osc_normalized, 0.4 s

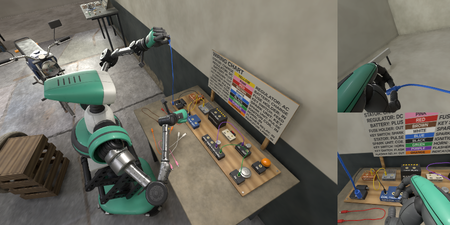R 478 -103 199, 11 67 -74, 99 -17 0, 11, tips 18 29 106, 18 66 108, 6 44 74, -10 40 66, -21 39 60. L 520 1 621, 91 -42 0, 27 59 -76, 0, tips 17 -36 105, 19 -57 107, 7 -45 62, -10 -43 56, -22 -42 51. Base. Camera 153 -768 984, 26 65 -72, 89 -45 -8

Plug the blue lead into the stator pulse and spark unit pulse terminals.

[0.005, 0.039, -0.012, 0.000, 0.000, 0.000, 0.76, 0.000, 0.000, 0.000, 0.000, 0.000, 0.000, 0.000, 0.000, 0.000, 0.000, 0.000, 0.000, 0.000, 0.000, 0.000, 0.000, 0.000, 0.000, 0.000, 0.000, 0.000, 1.00, -0.004, 0.006, 0.008, 0.001, 0.000, -0.006, 0.000, 0.000, 0.000, 0.000, 0.000, 0.000, 0.000, 0.000, 0.000, 0.000, 0.000, 0.000]
